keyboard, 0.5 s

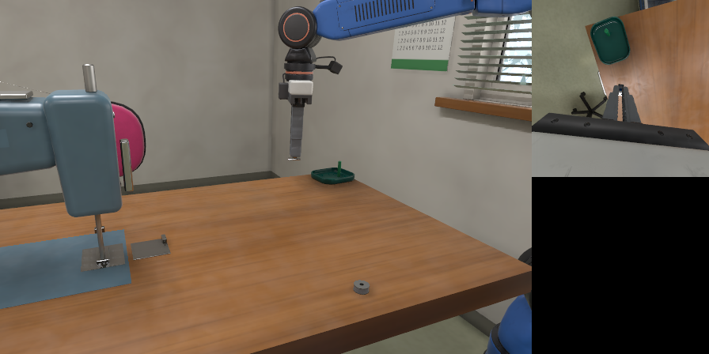R 74 216 887, -1 100 0, 2 0 -100, 9. Camera 299, 1 30 95, 100 -2 0

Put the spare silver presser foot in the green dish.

> d76 r1 w24 q3 x9
